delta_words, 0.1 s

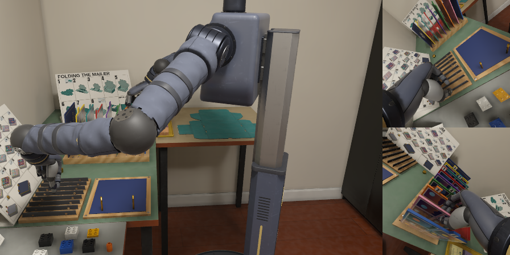R -233 430 1354, -6 100 0, -99 -6 -13, 14, tips 15 32 125, 23 61 125, 7 61 125, -10 40 66, -21 39 59. L -389 502 826, 0 100 0, 11 0 -99, 3, tips 15 -34 124, 16 -60 126, 6 -44 75, -10 -41 66, -22 -39 60. Base. Camera 631, 1 35 94, 100 -2 0

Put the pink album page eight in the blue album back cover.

R down 3 tipaway 0 close 1t500500500i501500500m500500500r500500500l500500500 L right 0 tipaway 0 open 1t500500500i499499499m500500500r500500500l500500500 B500500500
